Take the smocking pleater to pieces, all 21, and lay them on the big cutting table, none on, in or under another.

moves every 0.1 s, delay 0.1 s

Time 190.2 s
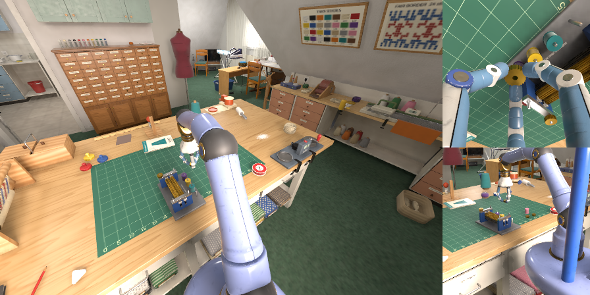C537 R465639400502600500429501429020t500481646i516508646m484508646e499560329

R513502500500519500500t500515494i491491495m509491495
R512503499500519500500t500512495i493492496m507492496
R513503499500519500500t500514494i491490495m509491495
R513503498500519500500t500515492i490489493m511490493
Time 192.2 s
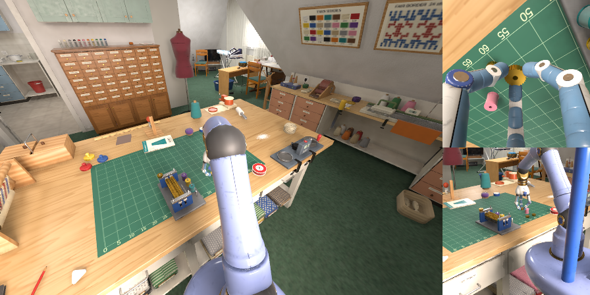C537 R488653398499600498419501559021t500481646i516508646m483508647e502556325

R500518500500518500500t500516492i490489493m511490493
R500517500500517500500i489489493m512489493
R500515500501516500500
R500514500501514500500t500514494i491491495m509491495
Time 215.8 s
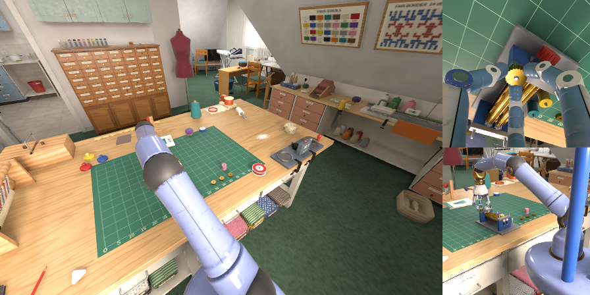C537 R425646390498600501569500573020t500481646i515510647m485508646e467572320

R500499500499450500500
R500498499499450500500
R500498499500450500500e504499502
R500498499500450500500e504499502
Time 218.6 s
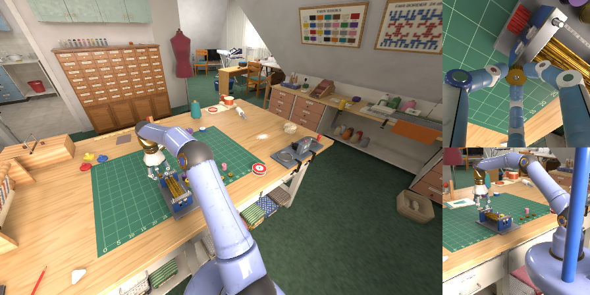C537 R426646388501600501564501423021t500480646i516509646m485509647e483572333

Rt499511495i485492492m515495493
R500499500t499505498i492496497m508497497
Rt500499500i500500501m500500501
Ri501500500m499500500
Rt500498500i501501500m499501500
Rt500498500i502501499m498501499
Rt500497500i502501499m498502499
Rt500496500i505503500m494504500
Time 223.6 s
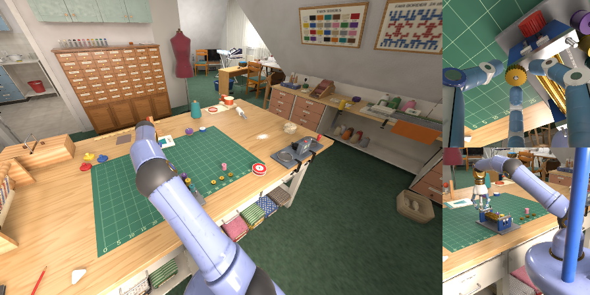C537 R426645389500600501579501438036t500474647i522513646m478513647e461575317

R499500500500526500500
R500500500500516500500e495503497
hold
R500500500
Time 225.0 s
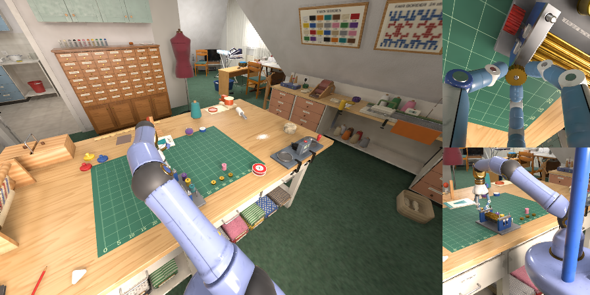C537 R426646389501600501554501416023t500480647i517510647m484509648e459576316

Rt500508496i491495495m510494494
Rt500513494i485492492m515491491
Rt500514493i484491491m517490490
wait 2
R501499499500492500500
R501499499500483500500
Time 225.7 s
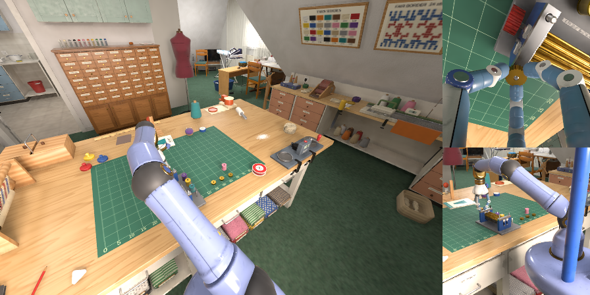C537 R426646389501600501555500416020t500482646i516509646m485509647e459576316

R501499499500474500500
R500499499500467500500
R500499500500459500500
R500499500500452500500
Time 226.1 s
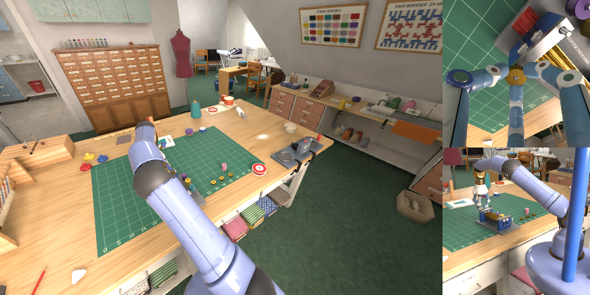C537 R426646389500600501584500446020t500481646i516509646m485509646e461575317

R501499499500450500500
R501499499500450500500
R500499499500450500500
R500499499500451500500
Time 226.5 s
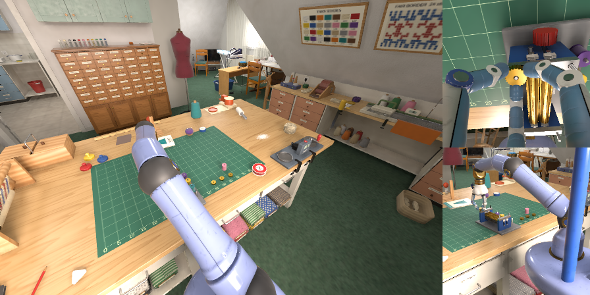C537 R426646390500600501599500517020t500482646i516508646m485509646e464573318

R500499499500450500500
R501499500500450500500
R501499499500449500500
R501499499499450500500
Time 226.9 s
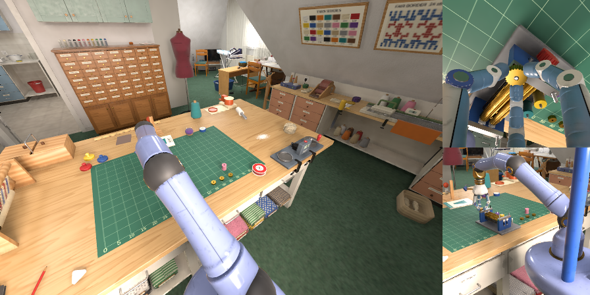C537 R425646391499600501561500579020t500482646i516509646m485509646e467572320

R500499499499450500500
R501499499500450500500
R501498499500450500500
R501498499499450500500
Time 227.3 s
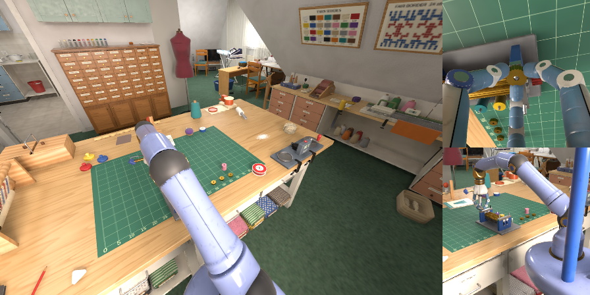C537 R424646390499600500492500600020t500482646i516509646m485509646e470571322

R501499499499450500500t500512495i484493492m516489491
R500499499500450500500
R500499499500449500500
R500499500500450500500e504500503
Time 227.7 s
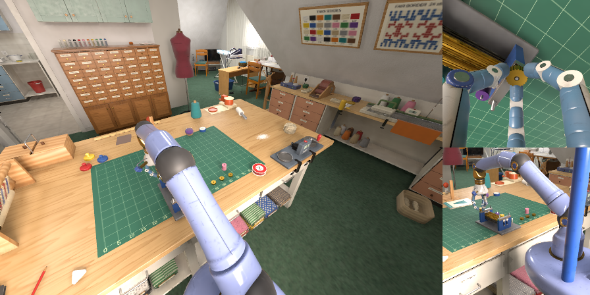C537 R423646389500600499433500574020t500482646i515510646m484509647e472570324

R501499500499450500500
R501499500500450500500
R500499500500450500500
R500498499500450500500i486491492m518491490
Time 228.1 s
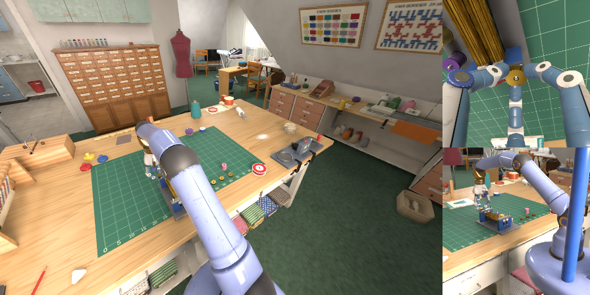C537 R424646388501600499400501500020t500482646i515510646m483509647e475570326

R500499500500450500500
R500499500500450500500
R500499500500450500500
R500499500500450500500
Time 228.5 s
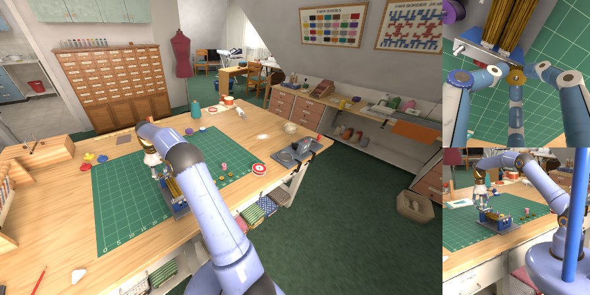C537 R424646388501600500427501432020t500482646i515509646m484509647e478571329

R500499500500451500500
R500499500500450500500
R500499499500449500500
R500499499500451500500
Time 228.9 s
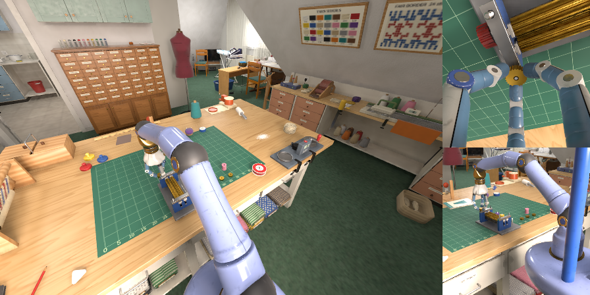C537 R425646388501600500483501401020t500482646i515509646m484509647e480571330

R500499499500456500500
R500499499500462500500
R500499499500470500500
R500499499500479500500
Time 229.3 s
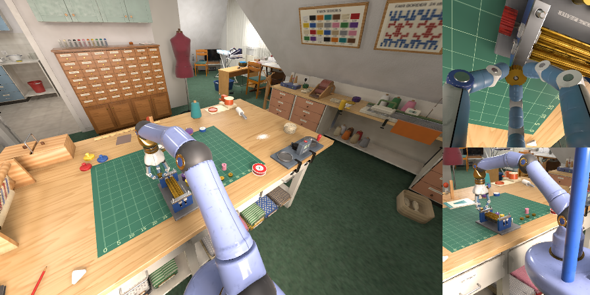C537 R426645388501600501552501414020t500482647i516509646m484509647e483572333

R500499499500489500500
hold
hold
Rt500509496i489495495m513493493
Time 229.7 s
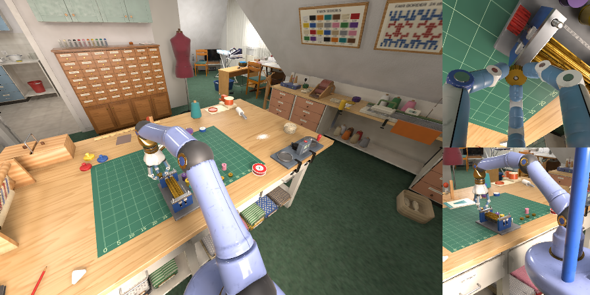C537 R426645389501600502563501423021t500481647i516509647m484509647e483572333

Rt500503499i496498499m505497498
Rt500499500i501500500m499500500
Rt500499500i501501500m499501500
R500500500t500499500i501501500m498501500
Rt500498499i501501499m498501499
Rt500495499i504503499m495503499
Rt500494500i505504500m495503500
Rt500496500
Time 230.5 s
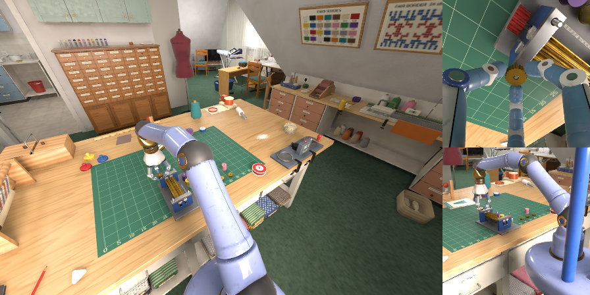C537 R426645389501600501563501422032t500475646i520511646m479511646e483572333

hold
Ri501500500
hold
R500500500500501500500
R500500500500507500500
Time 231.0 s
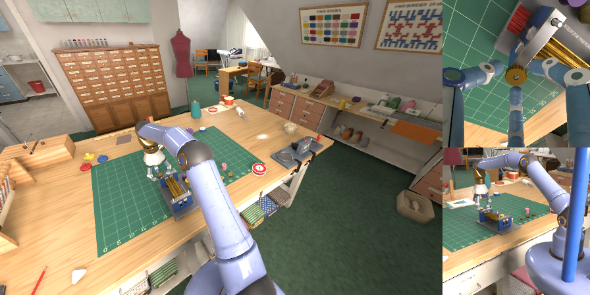C537 R426645389501600501563501422036t500474646i523513646m477513647e483572333

R500500500500516500500
R500499499500526500500
R500500499500534500500
R501500500500541500500
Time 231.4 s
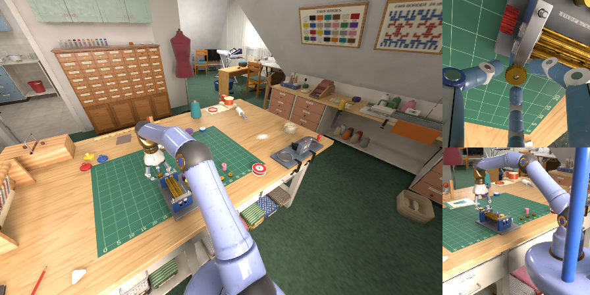C537 R426645388501600501532501405036t500474646i523513646m477513647e482572332

R500500500500547500500
R500499500500549500500
R500499500500550500500
R500499500500550500500
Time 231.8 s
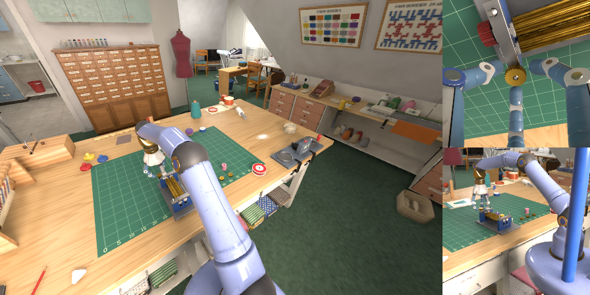C537 R425645388501600500461501408036t500474646i523513646m477513647e480571330

R500500500500549500500
R500500500500550500500
R500500500500550500500
R500500500500550500500
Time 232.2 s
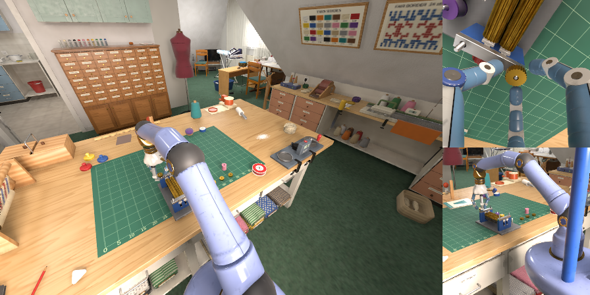C537 R424645388501600499409501458036t500474646i523513646m477513647e477570328

R500500499500550500500
R501500500500549500500
R500499500500550500500
R500499500500550500500
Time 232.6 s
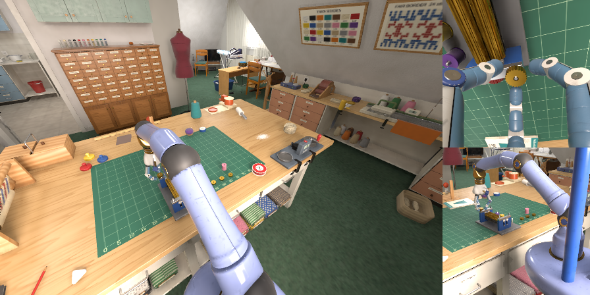C537 R423645389500600499405501531036t500474646i523513646m477513647e474570325

R500500500500549500500e491501493
R501500500500550500500
R500500500500550500500
R501500500500550501500
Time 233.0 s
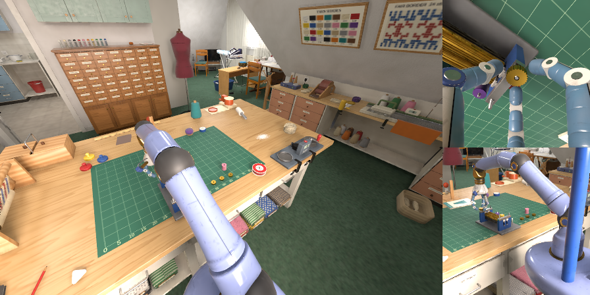C537 R424645390499600499450501587036t500474646i523513646m477513647e471571323

R501500500500550500500
R500499500500550500500
R500500500500550500500
R500500500500550500500
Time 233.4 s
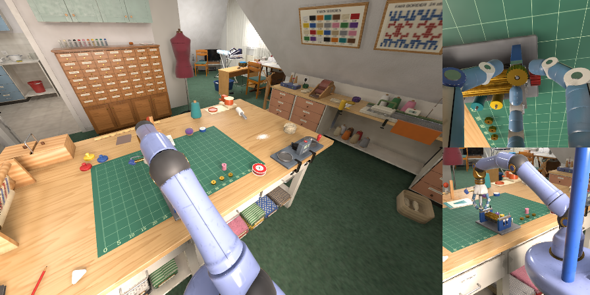C537 R424645390499600499513501599036t500474646i523513646m477513647e469571322

R501500500500550500500
R500500500500550500500
R500499500500550500500
R500499500501550500500
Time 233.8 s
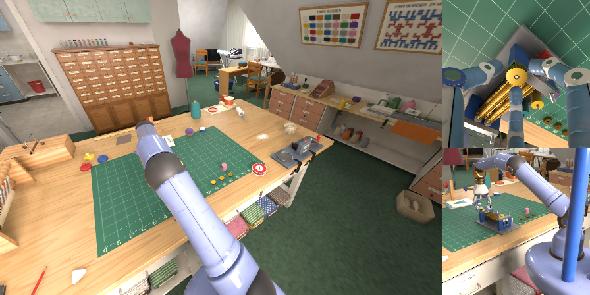C537 R425645390499600500582501557036t500474646i523513646m477513647e466572320

R500500500501550500500
R500500500500550500500
R500500500500550500500
R500500500500550500500
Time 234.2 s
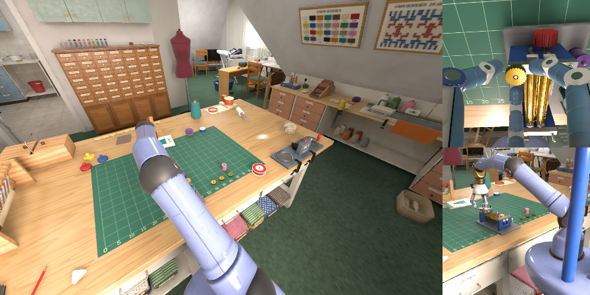C537 R426645390500600502599501485036t500474646i523513646m477513647e463573317

R500500500500548500500
R500500500500544500500
R500500500500538500500
R500500499500529500500e494505497
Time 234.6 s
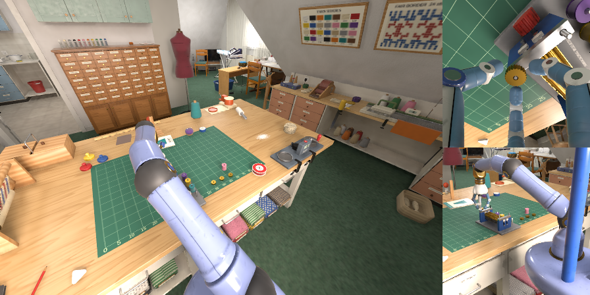C537 R426645389500600502569501428036t500474646i523513646m477513647e461575316

R500500500500521500500e495505498
R500500500500512500500e497503499
Re499501500
hold
